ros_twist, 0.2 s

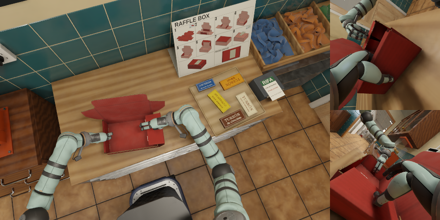R 464 -112 97, 11 47 -87, 19 85 49, 48, tips 14 12 100, 18 73 105, 3 72 106. L 510 94 30, 25 -18 -95, 17 98 -14, 5, tips 12 -29 106, 18 -46 103, 4 -46 102. Base. Camera 256 -112 1010, 28 -10 -95, -33 -94 1

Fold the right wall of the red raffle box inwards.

right_twist: {linear: {x: 0.000, y: 0.000, z: 0.000}, angular: {x: 0.00, y: 0.00, z: 0.00}}
right_gripper: {position: 0.070}
right_thumb: {thumb_x: 0.000, thumb_y: 0.000, thumb_z: 0.000}
right_index: {index_x: 0.000, index_y: 0.000, index_z: 0.000}
right_middle: {middle_x: 0.000, middle_y: 0.000, middle_z: 0.000}
left_twist: {linear: {x: -0.002, y: 0.002, z: -0.029}, angular: {x: 0.00, y: 0.00, z: 0.00}}
left_gripper: {position: 0.000}
left_thumb: {thumb_x: 0.000, thumb_y: 0.000, thumb_z: 0.000}
left_index: {index_x: 0.000, index_y: 0.000, index_z: 0.000}
left_middle: {middle_x: 0.000, middle_y: 0.000, middle_z: 0.000}
cmd_vel: {linear: {x: 0.000, y: 0.000}, angular: {z: 0.00}}
